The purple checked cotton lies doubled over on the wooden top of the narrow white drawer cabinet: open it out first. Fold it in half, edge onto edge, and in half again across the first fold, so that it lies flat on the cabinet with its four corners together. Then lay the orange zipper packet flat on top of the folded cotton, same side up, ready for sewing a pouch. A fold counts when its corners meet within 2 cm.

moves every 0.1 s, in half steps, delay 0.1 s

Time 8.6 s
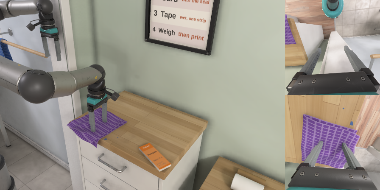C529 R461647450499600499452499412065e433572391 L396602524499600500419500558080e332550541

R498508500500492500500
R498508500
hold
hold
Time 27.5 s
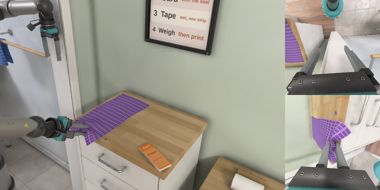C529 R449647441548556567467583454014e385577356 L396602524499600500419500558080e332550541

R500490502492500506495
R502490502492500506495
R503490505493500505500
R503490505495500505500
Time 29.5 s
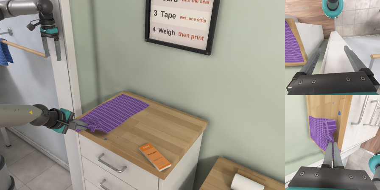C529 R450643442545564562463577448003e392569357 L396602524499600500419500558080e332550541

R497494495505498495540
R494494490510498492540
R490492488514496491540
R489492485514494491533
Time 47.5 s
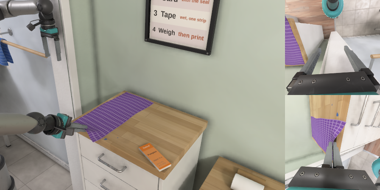C529 R449643441547558566466581453002e386574356 L396602524499600500419500558080e332550541

R514474520459502530500e601424535 Le500500500
R515474524454504533500
R517478526449502536500
R522482531446500539500
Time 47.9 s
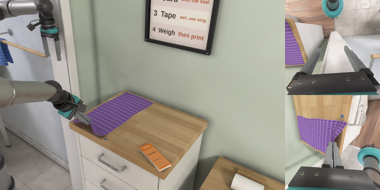C529 R453637445532585542450553432002e405560362 L396602524499600500419500558080e332550541

R525484536446500541500
R525486536446502539500
R528488541452502532500
R533490546459500528500
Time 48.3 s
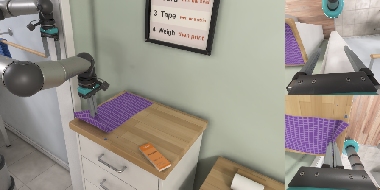C529 R458634453504600506440507420002e430563384 L396602524499600500419500558080e332550541

R538494550464500525500
R540498552469500522500
R541500554476500515500e522510632
R543500557484500509500
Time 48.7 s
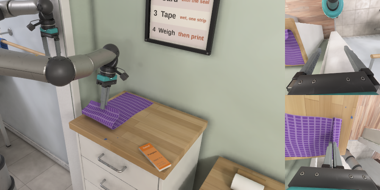C529 R466633464484597481442475422002e442570414 L396602524499600500419500558080e332550541

R546500560497500497500
R550504562511500488500
R553504563518500484500
R551504565520500484500
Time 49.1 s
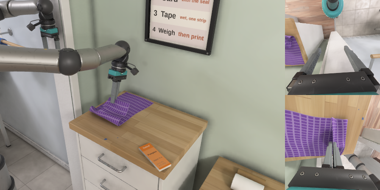C529 R476634478486597482442477422002e442571435 L396602524499600500419500558080e332550541

R551506567522500482500
R553506567527500479500
R553506565530500476500
R552508563532500474500
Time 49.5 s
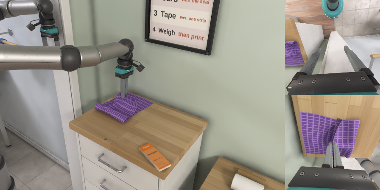C529 R486634492499600499440498420002e441571444 L396602524499600500419500558080e332550541

R546512560532500476500
R542516552530500478500
R534524542525500481500
R526530530520502486500
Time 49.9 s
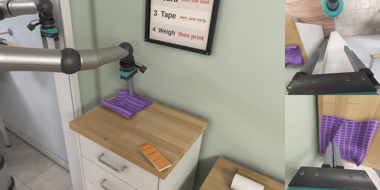C529 R496637504515597520443525422002e440574444 L396602524499600500419500558080e332550541

R518532520512502490500
R511528513508500494500
R505518505
R502506502502500498500
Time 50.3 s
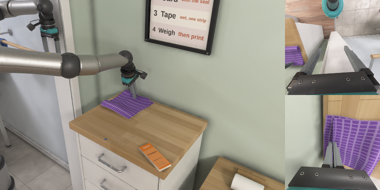C529 R499644508521594528444535425002e440578444 L396602524499600500419500558080e332550541

hold
hold
hold
hold
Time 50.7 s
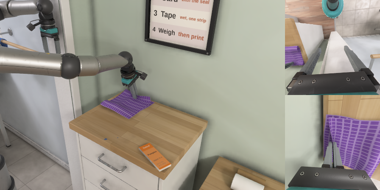C529 R499644508521593529444536425002e440578444 L396602524499600500419500558080e332550541

hold
hold
R506494499500504500500
R511488498500508500500
R513492499500508498500
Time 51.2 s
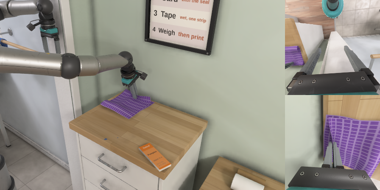C529 R500643508522593528443536426002e440578444 L396602524499600500419500558080e332550541

R513500499502508498500
R506506499502506498500
R502510500
R500508500
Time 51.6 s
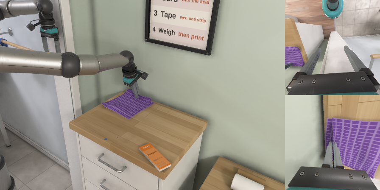C529 R502643508524593528440537429002e439578445 L396602524499600500419500558080e332550541

hold
hold
hold
hold
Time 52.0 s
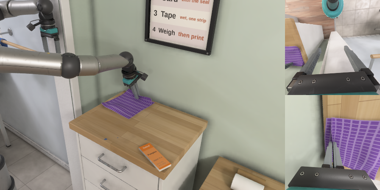C529 R502644508524593528440537430002e439578445 L396602524499600500419500558080e332550541

hold
hold
hold
hold
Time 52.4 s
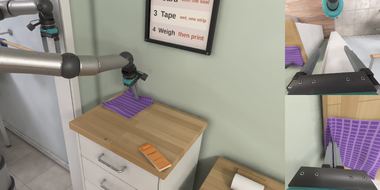C529 R502644508524593528440537430002e439578445 L396602524499600500419500558080e332550541

R502498502500500500540
R503494505500500500540
R503484505500500500540
R503476503500500498540
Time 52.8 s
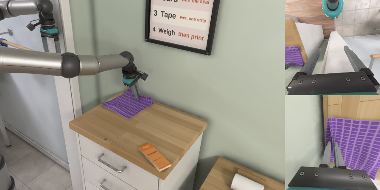C529 R502643508524593528439537430013e439578446 L396602524499600500419500558080e332550541

R500462498500500498540
R494452492500496500540
R484458482492472500500
R475470474486444499500
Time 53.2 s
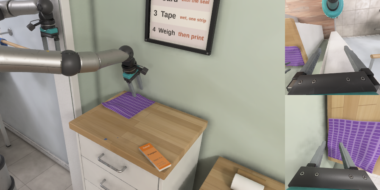C529 R502636508525593529441538429049e440575442 L396602524499600500419500558080e332550541

R472482471482428500500
R472490469480424500500
R472500471480422498500
R474510472480422498500
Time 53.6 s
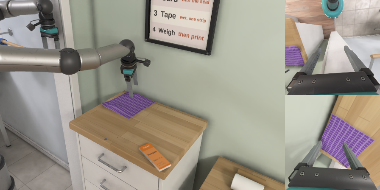C529 R496631502512596525482527405071e442572439 L396602524499600500419500558080e332550541

R477514472480422500500
R479516475478420499500
R479518475478420497500
R479518473482426498500
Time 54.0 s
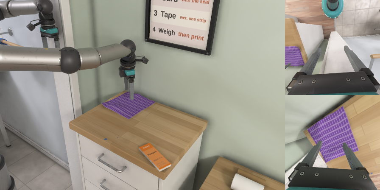C529 R491634496502599513539511409071e441572441 L396602524499600500419500558080e332550541

R485514476484440500500
R490510481488456499500
R494504492494476499500
hold
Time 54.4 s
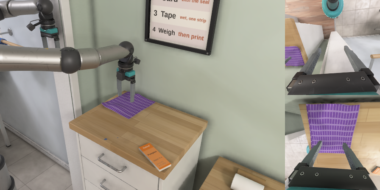C529 R487637491500600501576501435071e441572442 L396602524499600500419500558080e332550541

hold
hold
R497518503
R495536505500502502500
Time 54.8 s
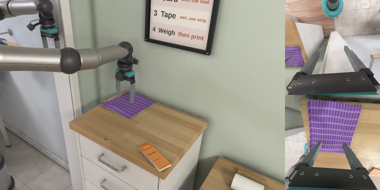C529 R487637491500600500578500438071e441573441 L396602524499600500419500558080e332550541

R493544505
R495538505500502500500
R496522501
hold
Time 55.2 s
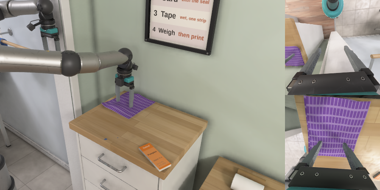C529 R486645492500600500577500437071e440576443 L396602524499600500419500558080e332550541

R500500500
hold
hold
R500502500
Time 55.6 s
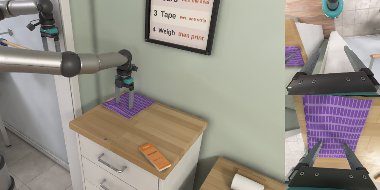C529 R485646492500600500577500436071e440577443 L396602524499600500419500558080e332550541

R500504500
R500506500
R500506500
R500506500
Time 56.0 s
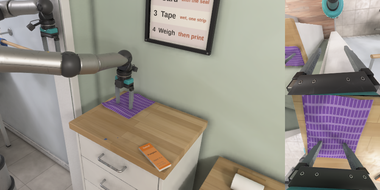C529 R486647492500600500577500436071e440577443 L396602524499600500419500558080e332550541

R500506500
R500506500
hold
hold
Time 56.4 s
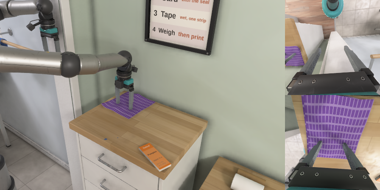C529 R486647492500600500577500436071e440577444 L396602524499600500419500558080e332550541

R494506490500508500500
R485506474500520500500
R477506458500530502500
R471506448498536502500
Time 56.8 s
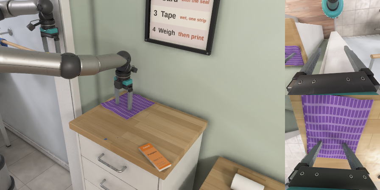C529 R484647490501600500573500431071e441577439 L396602524499600500419500558080e332550541

R469506448498538502500
R469506448500538502500
R471506448498538502500
R471506455498538502500
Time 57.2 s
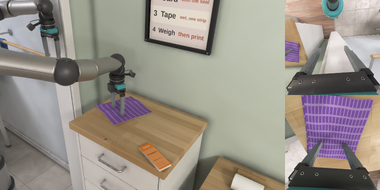C529 R478647480500600501552501414071e442576424 L396602524499600500419500558080e332550541

R476506462498538502500
R480508469498540502500
R482508471498540502500
R480508469498538502500
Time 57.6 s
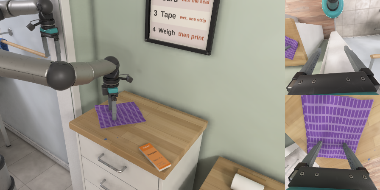C529 R473647473500600501526501403072e441575414 L396602524499600500419500558080e332550541

R480508469498538502500
R480508471498538502500
R480508471498540502500
R480506469498540500500
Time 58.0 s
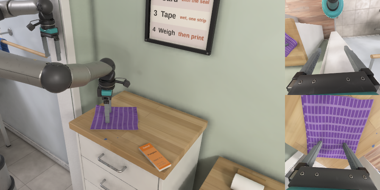C529 R469647467500600501498501400072e440573408 L396602524499600500419500558080e332550541

R480506469498538500500
R482508471498538502500
R481508473498538502500
R480506471498540502500
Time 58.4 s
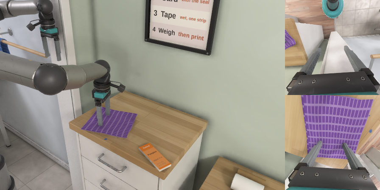C529 R465647462500600501470501405071e438572402 L396602524499600500419500558080e332550541

R482506471498536502500
R483506474498532502500
R488506481498524502500
hold
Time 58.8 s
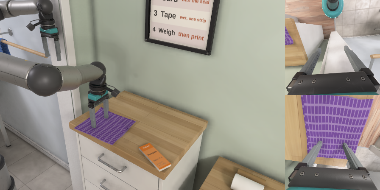C529 R461647457500600501446501416072e437570397 L396602524499600500419500558080e332550541

hold
hold
R495484493
R495460487500500500500
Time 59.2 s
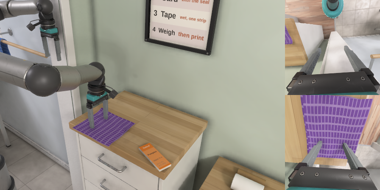C529 R461647456500600501442501418072e436570396 L396602524499600500419500558080e332550541

R492446470510502492500
R488448446520502486500
R484462425529500480500
R482478416537500473500e385434382
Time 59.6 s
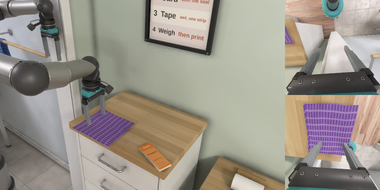C529 R459638450506600508442510419071e430563385 L396602524499600500419500558080e332550541

R482496424546500469500e368446395
R485512439553500465500e370468420
R492528461556500461500e396502444
R496538483556500461500e427536461
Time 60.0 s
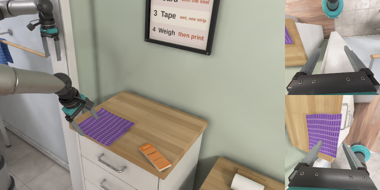C529 R455637433528588538448548429071e403552363 L396602524499600500419500558080e332550541

R497538493551500466500
R495534495541500472500
R495522497524500483500
R498508500510500494500
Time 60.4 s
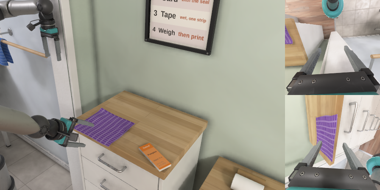C529 R454644430548558566466581453071e393561357 L396602524499600500419500558080e332550541

R500502500
R500502500500500500500
hold
R500500500500500500486
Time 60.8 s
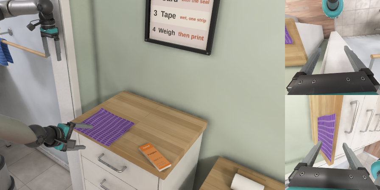C529 R454646430550554568469584456071e393563357 L396602524499600500419500558080e332550541

R506502508
R515504518502498500500
R519506525502498498500
R521508527503500497500
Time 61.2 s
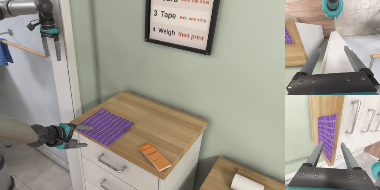C529 R455646432549553569469585457057e394564357 L396602524499600500419500558080e332550541

R517504524503500497500
R511498517503500497500
R506496510502500498500
hold
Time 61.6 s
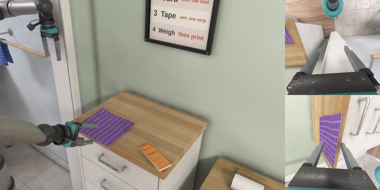C529 R459647437550551570471586459057e395570358 L396602524499600500419500558080e332550541

hold
R497492495500500500460
R495484495500500500460
R497484495500500500460
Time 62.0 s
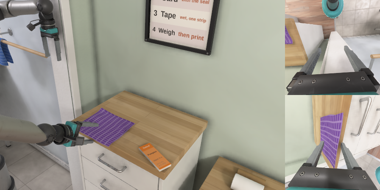C529 R459646437550550570471587459055e396570358 L396602524499600500419500558080e332550541

R498488498500500500460
R502496502500500502463
R502502502498500502500
R502506500496500501500
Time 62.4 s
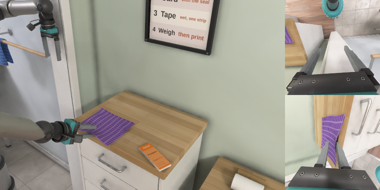C529 R458643437550551570470586459019e395567358 L396602524499600500419500558080e332550541

R498504500495500503500
R498500500495500505500
R500494500495500505500
R500496500495500503500
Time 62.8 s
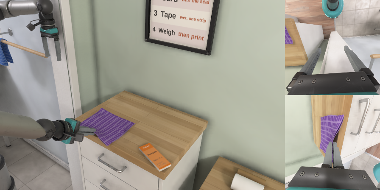C529 R458644437549554569469584456002e395567358 L396602524499600500419500558080e332550541

hold
hold
hold
hold
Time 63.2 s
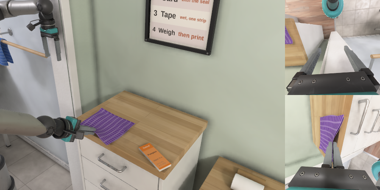C529 R458643437548556567467583454002e395567358 L396602524499600500419500558080e332550541

R505488507483498511500
R510478512467496521500e528476510 Le500500500
R511472517457494527500e554464522 Le500500500
R512476519454496531500
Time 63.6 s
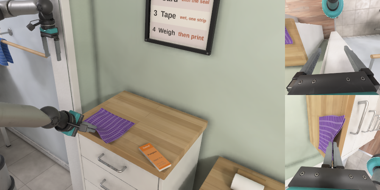C529 R459641438542567561462574444002e397565358 L396602524499600500419500558080e332550541

R516480522454498531500
R519484527452500530500
R520488531452500530500
R522490531453500528500
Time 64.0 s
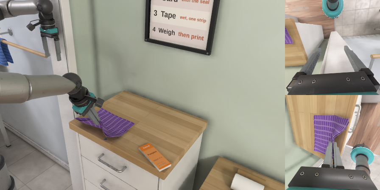C529 R463636443522591534450541424002e415561369 L396602524499600500419500558080e332550541

R520494531455500527500
R520496531457500525500
R520500531467500521500
R519504533476500515500
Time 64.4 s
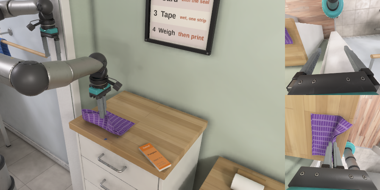C529 R467635450501600503445503416002e434565391 L396602524499600500419500558080e332550541

R520508531479500512500
R520512531479500512500
R522514531481500512500
R520516529481500510500
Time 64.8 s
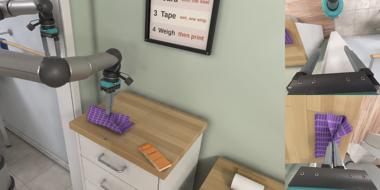C529 R472636457490598486446482418002e441569410 L396602524499600500419500558080e332550541

R517518524479500510500
R514518520479500512500
R511520517481500512500
R507520514481500510500
